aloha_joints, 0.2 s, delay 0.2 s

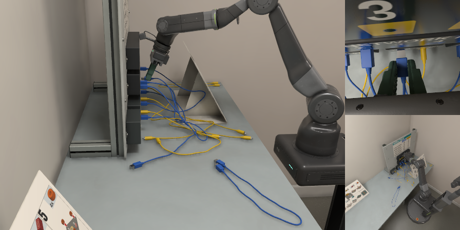R joints 21 43 57 10 58 -25, 685 -279 185, 39 0 -92, 0 -100 0, 15. Torso joints 437. Base. Camera 713 1087 613, -9 -91 -40, -100 9 2
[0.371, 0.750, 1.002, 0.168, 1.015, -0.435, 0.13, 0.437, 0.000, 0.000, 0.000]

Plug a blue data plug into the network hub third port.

[0.362, 0.777, 0.956, 0.161, 1.029, -0.420, 0.00, 0.437, 0.000, 0.000, 0.000]
